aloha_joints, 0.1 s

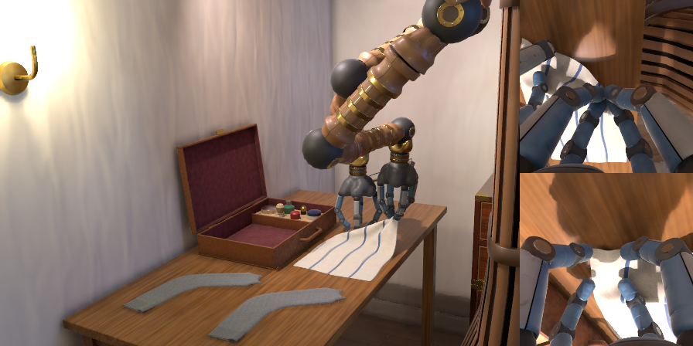R joints -53 74 141 116 134 56 -4, 419 -243 812, 0 0 -100, -17 99 0, 55, tips 0 -37 179, 38 0 179, 0 37 179, -38 0 179. L joints 3 46 -107 109 39 -92 146, 281 -181 879, 7 -2 -100, -84 -54 -5, 3, tips 0 9 179, 11 -5 179, -1 -13 179, -11 2 179. Torso joints 523. Base. Camera -35 1590 1484, 40 -88 -25, -92 -40 -5
[0.044, 0.802, -1.875, 1.909, 0.683, -1.611, 2.543, 0.01, 0.000, 0.009, 0.179, 0.011, -0.005, 0.179, -0.001, -0.013, 0.179, -0.011, 0.002, 0.179, -0.932, 1.295, 2.463, 2.028, 2.332, 0.983, -0.063, 0.28, 0.000, -0.037, 0.179, 0.038, 0.000, 0.179, 0.000, 0.037, 0.179, -0.038, 0.000, 0.179, 0.523, 0.000, 0.000, 0.000]

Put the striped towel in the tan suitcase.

[0.044, 0.802, -1.874, 1.908, 0.683, -1.611, 2.543, 0.00, 0.000, -0.017, 0.161, -0.026, 0.000, 0.151, 0.000, 0.024, 0.151, 0.025, 0.000, 0.151, -0.931, 1.275, 2.474, 2.000, 2.349, 0.969, -0.061, 0.28, 0.000, -0.038, 0.178, 0.038, 0.000, 0.179, 0.000, 0.037, 0.179, -0.037, 0.000, 0.179, 0.523, 0.000, 0.000, 0.000]
